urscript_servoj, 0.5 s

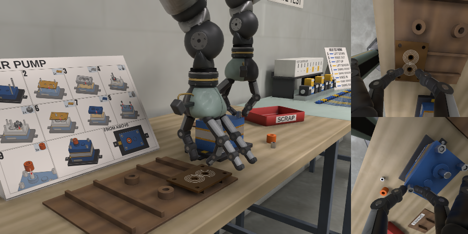R joints 81 18 -109 106 -71 -14 140, 414 -45 113, 1 0 -100, 80 60 1, 13, tips 0 -15 146, 23 104 128, 0 16 145, -23 103 128. L joints 80 47 -123 121 -58 -26 -22, 343 229 66, 0 0 -100, 100 -1 0, 23, tips 0 21 145, 23 -103 129, 0 -20 146, -23 -103 129. Torso joints 926. Base. Camera -32 737 287, 65 -73 -21, -75 -66 -1
servoj([1.4214, 0.3056, -1.9101, 1.8414, -1.2318, -0.2470, 2.4454]) # right
rq_move(229) # right
set_thumb([0.000, -0.015, 0.146]) # right
set_index([0.023, 0.104, 0.128]) # right
set_middle([0.000, 0.016, 0.145]) # right
set_ring([-0.023, 0.103, 0.128]) # right
servoj([1.3956, 0.8263, -2.1401, 2.1199, -1.0075, -0.4572, -0.3830]) # left
rq_move(208) # left
set_thumb([0.000, 0.021, 0.145]) # left
set_index([0.023, -0.103, 0.129]) # left
set_middle([0.000, -0.020, 0.146]) # left
set_ring([-0.023, -0.103, 0.129]) # left
set_torso([0.926])
set_base([0.000, 0.000, 0.0000])

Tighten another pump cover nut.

servoj([1.4804, 0.2816, -1.9880, 1.8448, -1.1616, -0.2029, 1.8406]) # right
rq_move(212) # right
set_thumb([0.000, -0.019, 0.146]) # right
set_middle([0.000, 0.019, 0.145]) # right
set_ring([-0.023, 0.103, 0.129]) # right
servoj([1.3948, 0.8265, -2.1404, 2.1184, -1.0063, -0.4571, -0.3845]) # left
set_ring([-0.023, -0.104, 0.128]) # left
